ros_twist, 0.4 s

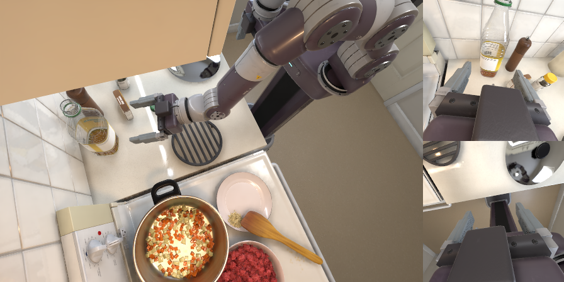R 287 12 224, 0 0 -100, 0 -100 0, 94. L 662 115 164, 89 -25 -38, -27 -96 1, 94. Camera 643 380 706, -26 -25 -93, -91 38 16

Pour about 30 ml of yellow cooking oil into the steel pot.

right_twist: {linear: {x: 0.000, y: 0.000, z: 0.000}, angular: {x: 0.00, y: 0.00, z: 0.00}}
right_gripper: {position: 0.094}
left_twist: {linear: {x: 0.177, y: -0.041, z: -0.078}, angular: {x: -0.09, y: -0.33, z: 0.00}}
left_gripper: {position: 0.094}
